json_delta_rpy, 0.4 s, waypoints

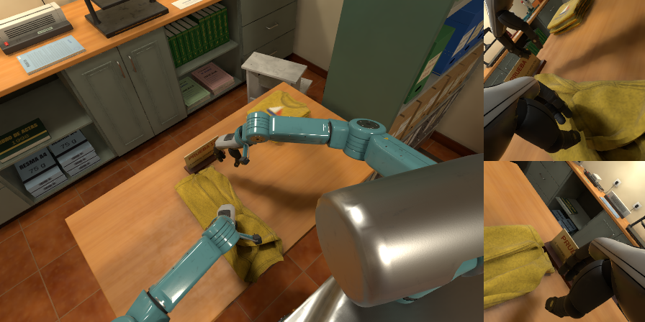R 632 -87 107, 0 0 -100, 92 39 0, 40, tips 15 19 125, 21 75 125, 4 74 126. L 460 38 44, 0 0 -100, -85 52 0, 22, tips 15 -28 125, 21 -65 125, 4 -66 126. Base. Camera 113 208 880, 50 -34 -80, -61 -79 -5

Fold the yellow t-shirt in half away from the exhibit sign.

{"right": {"position": {"x": 6.6, "y": 13.3, "z": -8.7}, "rotation": {"roll": 0.1, "pitch": 0.2, "yaw": -3.6}, "thumb": {"thumb_x": 0.1, "thumb_y": -0.2, "thumb_z": 0.0}, "index": {"index_x": 0.0, "index_y": 0.1, "index_z": 0.0}, "middle": {"middle_x": 0.0, "middle_y": 0.1, "middle_z": 0.0}}, "left": {"position": {"x": 57.7, "y": 27.2, "z": 27.5}, "rotation": {"roll": 0.0, "pitch": -0.2, "yaw": 6.1}, "grip": 0.24, "thumb": {"thumb_x": 0.3, "thumb_y": 0.4, "thumb_z": -0.5}, "index": {"index_x": 0.0, "index_y": -0.2, "index_z": 0.1}, "middle": {"middle_x": 0.0, "middle_y": -0.3, "middle_z": -0.2}}, "base": {"forward": 0.1, "left": 0.0, "turn_left": 0.0}}
